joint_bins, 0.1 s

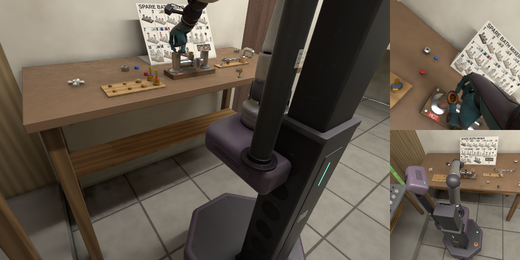R joints 50 7 59 108 -18 33 19, 522 47 938, 0 0 -100, 100 1 0, 16, tips 17 24 107, 18 66 108, 7 44 66, -10 41 59, -22 40 53. Torso joints 511. Base. Camera -298 524 1151, 69 -50 -53, -56 -83 5

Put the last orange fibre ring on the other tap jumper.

130 126 129 126 133 131 124 54 128 128 128 128 129 128 128 128 130 128 128 129 128 127 130 128 128 128 128
